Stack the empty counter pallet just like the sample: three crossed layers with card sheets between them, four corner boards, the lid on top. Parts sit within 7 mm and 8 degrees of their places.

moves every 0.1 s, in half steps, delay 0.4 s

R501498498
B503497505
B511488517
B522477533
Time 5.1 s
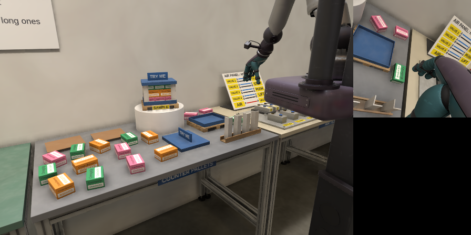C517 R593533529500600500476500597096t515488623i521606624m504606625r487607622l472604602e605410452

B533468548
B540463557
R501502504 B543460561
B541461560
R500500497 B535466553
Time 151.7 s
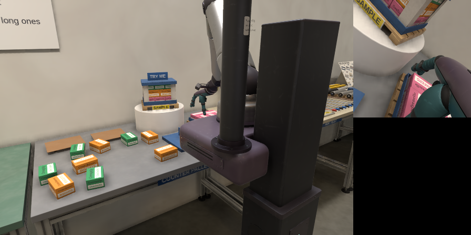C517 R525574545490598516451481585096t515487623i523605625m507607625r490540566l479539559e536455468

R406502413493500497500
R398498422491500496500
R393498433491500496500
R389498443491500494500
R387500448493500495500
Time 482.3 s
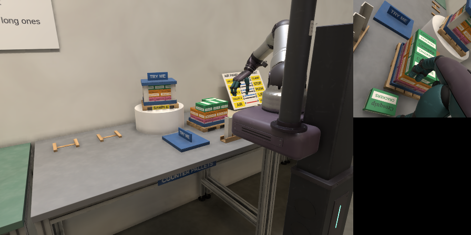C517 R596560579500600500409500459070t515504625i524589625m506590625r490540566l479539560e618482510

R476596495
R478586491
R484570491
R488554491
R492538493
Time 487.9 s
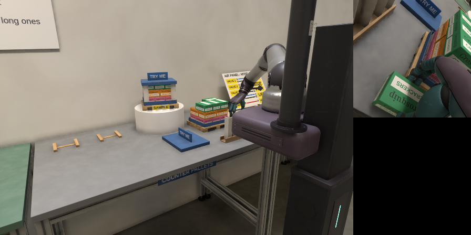C517 R592590580500600500414500448053t515509624i524577625m506577625r490542556l478542551e615499518

R488376502
R471384502
R446408500500510500500
R425434498500524500500
R422462497500536500500
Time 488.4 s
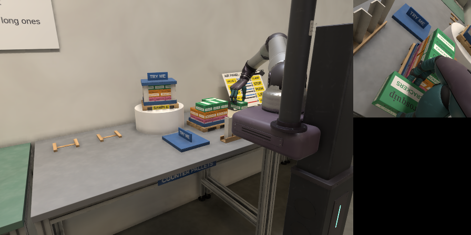C517 R593566581500600500414500448053t515509624i524577625m506577625r490542556l478542551e615488514

R426480496500542500500e482446476
R434490498500544500500
R441494498502546501500
R445496498502548501500
R449496497502548501500
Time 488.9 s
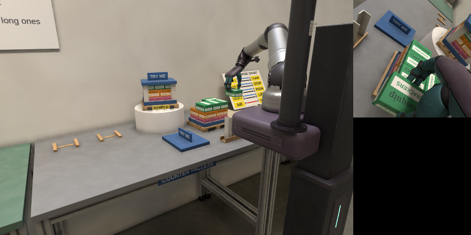C517 R581551581500600500408500460053t515509624i524577625m506577625r490542556l478542551e611478510

R451496498502546501500
R451496498502546501500
R451496498502546501500
R451496498500546500500
R451498498500546500500
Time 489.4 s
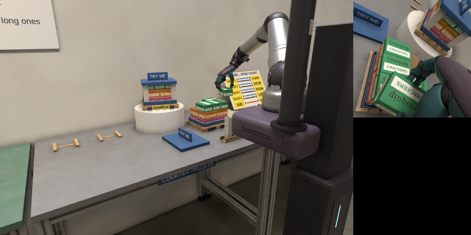C517 R570551581500600500400500491053t515509624i524577625m506577625r490542556l478542551e608468505

R453500499502546501500
R453500499502548501500
R453498499502546501500
R451498498502546501500
R449496497502546501500
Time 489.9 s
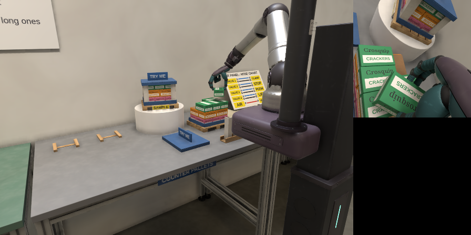C517 R559551582500600500403500526053t515509624i524577625m506577625r490542556l478542551e603461500

R449496497502546501500
R445496498500546500500
R442496499500546500500
R440496500500546500500
R433496501502548501500
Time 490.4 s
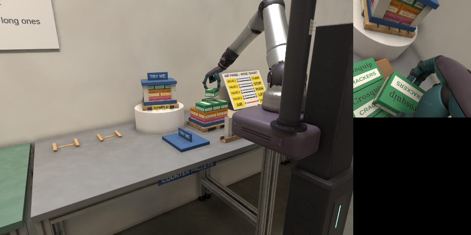C517 R550551582500600501415500553053t515509624i524577625m506577625r490542556l478542551e595455495

R428502502502546501500
R437524501502536501500
R453544499503524499500
R475556499
R490552498
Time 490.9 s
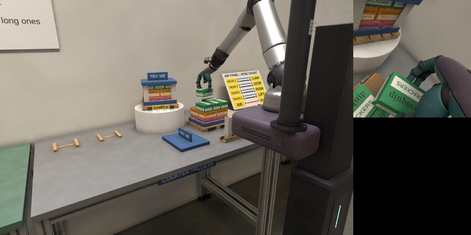C517 R538551583500600500437500578053t515509624i524577625m506577625r490542556l478542551e579452491

R498540499500502500500
R501528498
R501516498
R501508498
hold
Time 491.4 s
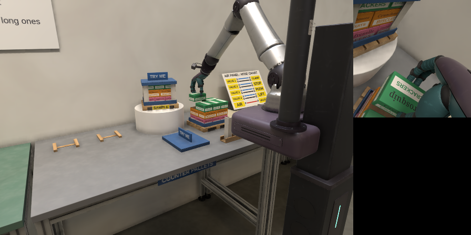C517 R530559583500600501448499586053t515509624i524577625m506577625r490542556l478542551e571456493

hold
hold
hold
R503498499
R504498500
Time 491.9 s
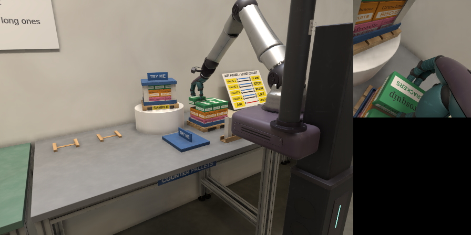C517 R530562583500600501448499586053t515509624i524577625m506577625r490542556l478542551e571457494

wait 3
R503502499
R505506498
R506508496
R507510494
R507510494
R506510496
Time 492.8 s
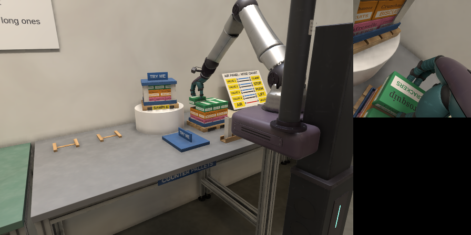C517 R530563583500600501448499586053t515509624i524577625m506577625r490542556l478542551e571458494

R506508496
R506506496
R506504496
Rt502513499r499501500
R503500499
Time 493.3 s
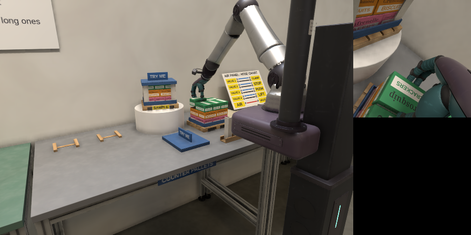C517 R531565583500600501448499586053t515509624i524577625m506577625r490542556l478542551e572458495

hold
hold
hold
hold
R503500499
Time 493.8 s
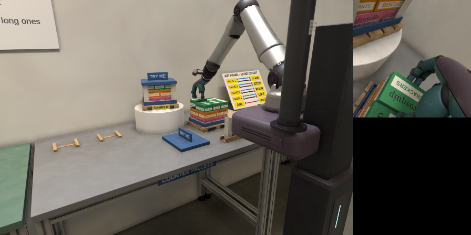C517 R532566582500600501448499586053t516509624i524577625m506577625r490543556l478542551e573458496

hold
R503502499
Rt500512499
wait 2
R503502499502500501500t500506500i500497500m500497500
Rt500501500i500501500m500500501
Rt500498500i500502500m500502500
Rt500496500i500504500m500504499
Rt499491500i500511500m500511499r500499502l500499501
Rt499491500m500511500r500500504l500498504
Rt498492500i500506500m500507500r500499504l500499503
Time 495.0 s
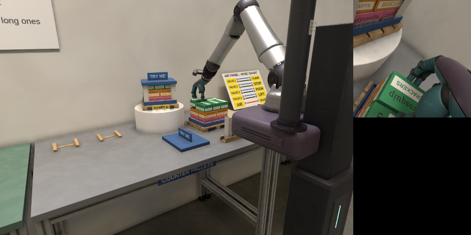C517 R532566582500600501448499586055t517508624i524579625m506578626r490543556l478542551e573458496

Rt498495500m500501500r501497504l501499506
Rr500498504l501499504
Rt499499500r500498503l501499504
Rt499500500r500500502
Rt499501500r500500502
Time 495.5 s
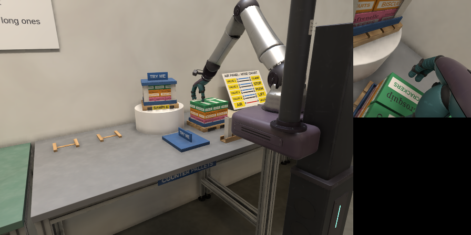C517 R532566583500600501448499586075t516500624i524590626m506590625r490542560l478540555e573458496

Rt499502500
Rr500501502
Rt499503500
R503500499t500503500
R501494498t500504500
R501488498
R501478498t500504500
R501468496
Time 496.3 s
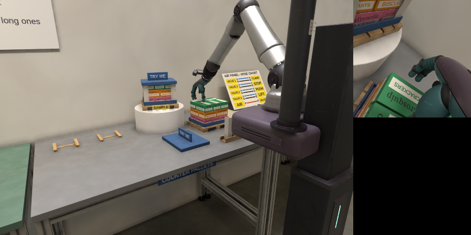C517 R532566582500600501448499586075t515499624i524590626m506589625r490541566l479539560e573458496

R507460488
R513458473500498500500
R522464451500490500500
R532472431500480500500
R537482422500468500500
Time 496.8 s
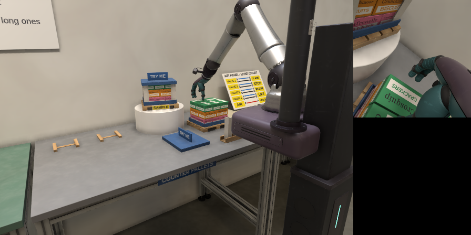C517 R532562582500600502448499586071t515504624i524590626m506589625r490541566l479539560e573456493

R537490424500460500500e591478482
R532496431497456501500
R528498436497456501500
R526498439499456502500
R526496441500456500500
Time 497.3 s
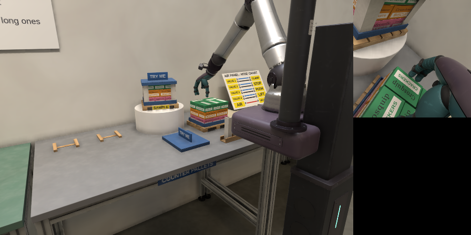C517 R538557570500600502437499577071t515504624i524590626m506589625r490541566l479539560e585449487

R525496443500456500500
R524498445500456500500
R523500447499456502500
R523502449497456501500
R524500449498456499500
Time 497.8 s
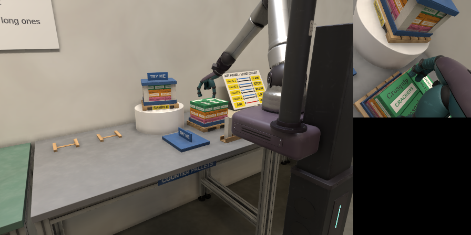C517 R543556558500600501416499554071t515504624i524590626m506589625r490541566l479539560e600448485

R524500449498454499500
R523500449500454500500
R521500448500456500500
R523500449500456500500
R523498449498456499500
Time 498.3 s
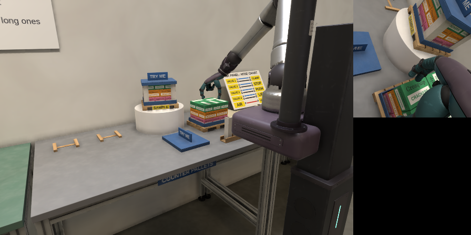C517 R547557546499600501403499523071t515504624i524590626m506589625r490541566l479539560e609449484

R523500447498456499500
R524500445498456499500
R525502443498456499500
R526500439500456500500
R528500436500456500500
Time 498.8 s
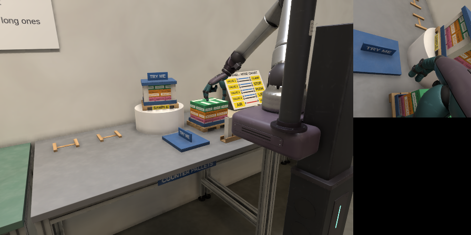C517 R551557537499600500400499495071t515504624i524590626m506589625r490541566l479539560e614450483

R529502432500456500500
R531510426498458499500
R530520424498462499500
R526538435498474499500
R518554454
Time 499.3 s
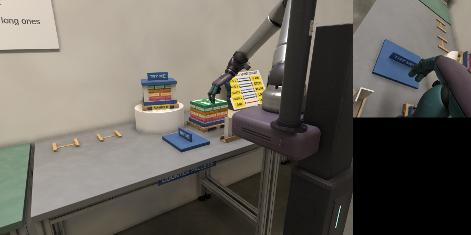C517 R556557525499600500406500465071t515504624i524590626m506589625r490541566l479539560e617449481

R510558474500494500500
R505552487
R502538494
R501526496
R501514498
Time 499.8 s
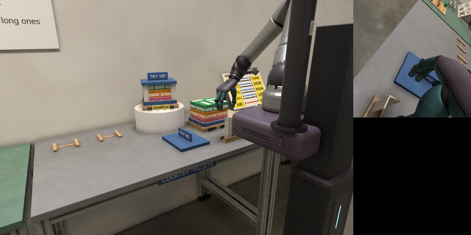C517 R561565514500600500414500449071t515504624i524590626m506589625r490541566l479539560e619451482

hold
hold
hold
R500504500t500507500i500495500m500494500
R498508499t500513500i500489500m500488500
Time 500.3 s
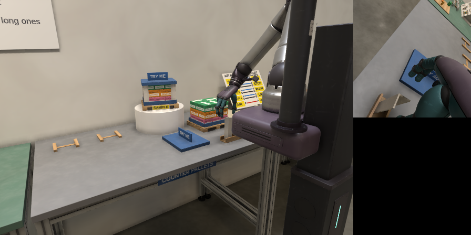C517 R561570513500600500414500449071t515504624i524590626m506589625r490541566l479539560e620454486

R498514499t500512500i500489500m500488500
R496516499t500511500i500489500m500488500
R498516499t500510500i500488500m500488500
R498516499t500509500i500488500m500493500
R499516497t500508500i500494500m500495500
R501514498t500503500i500496500m500497500
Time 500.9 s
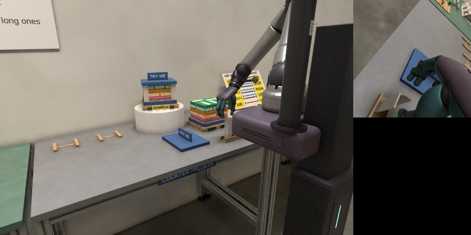C517 R560572513500600500414500449044t515517624i524577626m506575625r490541566l479539560e620455487

R501510498t501500500m500499500
Rt500503499i499496499m500497499r500500499l500500499
Rt500499500i499500500m500499500l500501500
Rt500504499i500498499m500498499
Rt500507498i500497499m500497499r500500497l500500498
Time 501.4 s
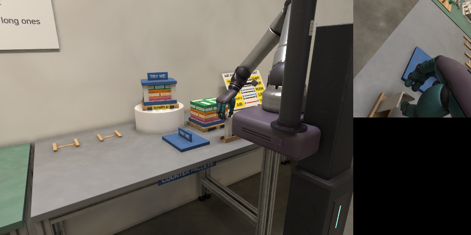C517 R560576514500600500414500449025t515526624i524565626m506566625r490541566l479539560e621457489

Rt500501500i500501500m500501500r500500501l500499500
hold
Rm500502501r500500502
Rt500498501
R501500496
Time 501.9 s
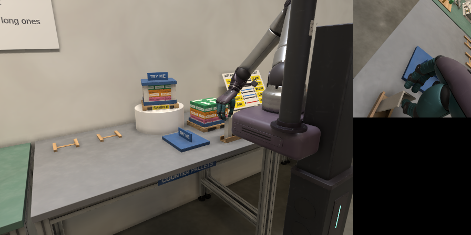C517 R560576514500600500414500449018t515531623i523563625m506564625r490540565l478539559e621457490

hold
R502500494
R501500496
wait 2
Rt500506500i500496500m500495500
hold
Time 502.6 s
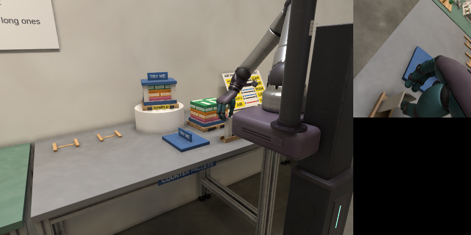C517 R560576513500600500414500449022t515528624i523565625m506566625r490540566l478539559e621457490

Rt500506500i500495500m500495500
Rt500505500i500495500m500495500
Rt500505500i500495500m500495500
Rt500505500i500495500m500495500
Rt500505500i500495500m500495500
Rt500505500i500495500m500495500
Rt500503499i500499499m500498499
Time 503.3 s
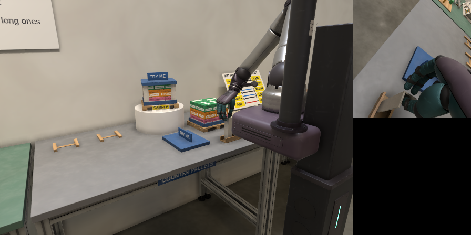C517 R560576513500600500414500449008t515536625i523558625m506558625r490540566l478539559e621457490

Rt500508497i499498499m500497498r500500498l500501499
Rt501512495i499496498m499496497r500500497l501500497
Rt501512495i499494498m499495497r500500497l501501497
Rt501512496i499493498m499494497r500500497
Rr500500497l501501498
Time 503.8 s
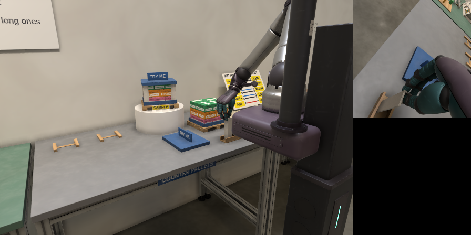C517 R560576513500600500414500449000t515539625i524554626m507554626r490540566l478539559e621457490

Rr500500497l500500498
Rr500500497l500500498
hold
Rr500501497l500501498
hold
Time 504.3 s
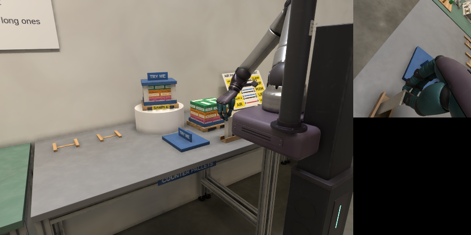C517 R560576513500600500414500449000t515540624i524554626m506554625r490540561l479540555e621457490

hold
R501494498r499501498l500501498
R501488498
R501478498
R501470496e489478478
R501460496
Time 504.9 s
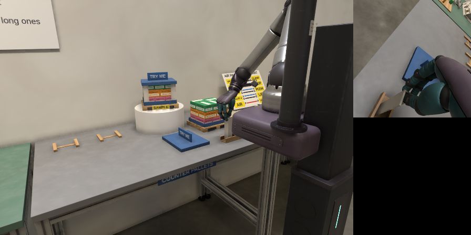C517 R560576513500600500414500449000t515540624i524554626m506554625r490541557l479541552e621457490

R498452499
R490442509
R480438524
R466448547
R455464564499500502500
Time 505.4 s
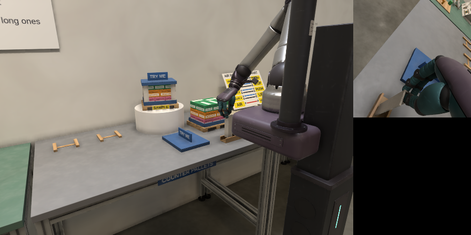C517 R560571513500600500414500449000t515540624i524554626m506554625r490542556l478542551e619453485

R446482577497502503500
R441494582496502505500
R440500581496502505500
R440502580498500506500
R446500576499502504500
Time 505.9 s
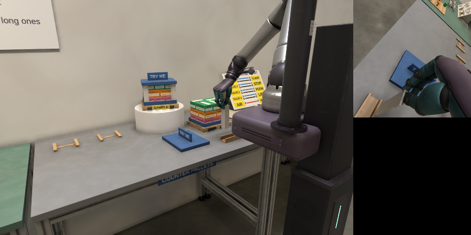C517 R555561521499600500414499449000t515540624i524554626m506554625r490542556l478542551e615452486

R452498567499500504500i498493497m500495498r500501500
R460498557
R466500547499500504500
R474500539
R479500532
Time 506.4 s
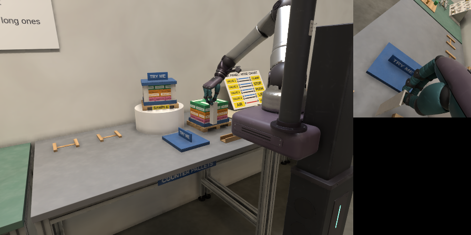C517 R543561538496600497414495450000t515540624i524554626m506554625r490542556l478542551e610462499

R484500524
R488500515
R493500508
hold
hold
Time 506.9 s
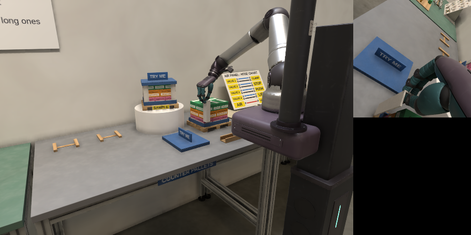C517 R537561547495600496414493450000t515540624i524553625m506554626r490543556l478542551e606468505

hold
R499502502502502501500
R500504504504504500500
R500506506507504498500
R500508506507504498500
R500506504
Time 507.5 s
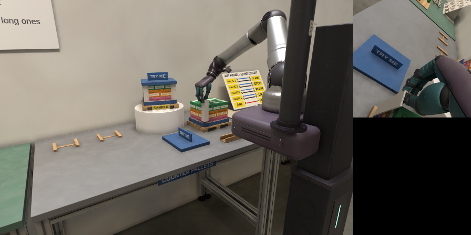C517 R536561549495600496414493450000t515540624i524553625m506554626r490543556l478542551e605469506

R500506504
R503504503502502501500
R504504506
R505504504
R504504506
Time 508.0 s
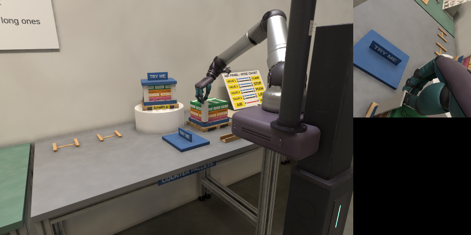C517 R535563550495600500412496452000t515540624i524553625m506554626r490543556l478542551e605468506

hold
hold
hold
hold
R501502498
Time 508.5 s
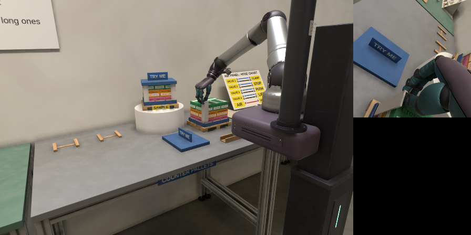C517 R536564552495600500412496453000t515540624i524553625m506554626r490543556l478542551e606469506

R501504498t503512496m499494497
R501508498
R501510498
R501510498
hold
R501506498
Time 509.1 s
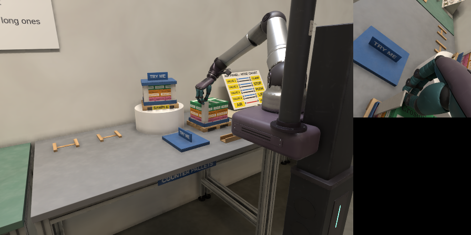C517 R536565552495600500412496453000t515540625i524553625m506554625r490543556l478542551e606470506

hold
hold
hold
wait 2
R501506498
hold
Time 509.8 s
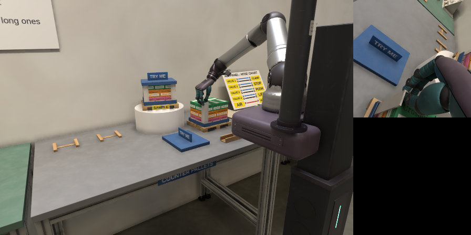C517 R536566552495600500412496453000t515541624i524554625m506554625r490543556l478542551e605470507

R501508498
hold
hold
hold
Rt501511496
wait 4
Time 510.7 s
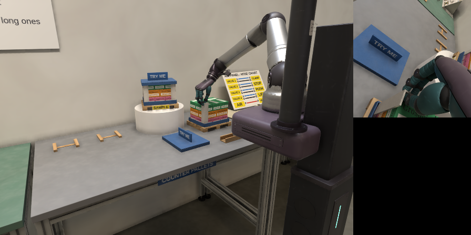C517 R536566552495600500412496453000t516541624i524554625m506554625r490543556l478542551e605471507

Rt500499500i500502500m500503500l501500500
Rt500499500m501503500
Rt500500501i499503500
Rt500500501i499503500m501503500
hold
Rt500499500i501502500m500503500
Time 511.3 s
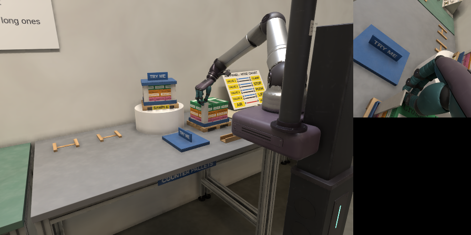C517 R536566552495600500412496453000t515541624i524556626m506556626r490543556l478542551e605471507

Ri502502500m500503500
Ri501502500
Ri501502500m500503500
Ri500502500
Ri500502500m500503500
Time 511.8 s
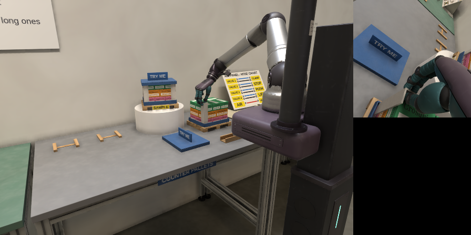C517 R536566552495600500412496453003t515543624i524560626m507561626r490543556l479542551e605471507

Ri500503500m500503500
hold
hold
R503504497
R505504498t500498501
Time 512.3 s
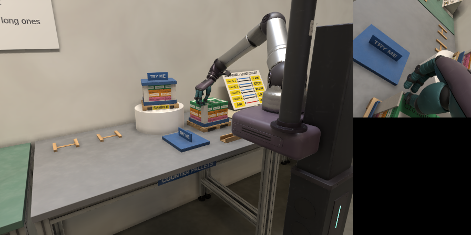C517 R536566552495600500412496453005t515544623i525563626m507565626r490543556l479542551e605471507

R507502498
R509502499
hold
hold
hold
hold
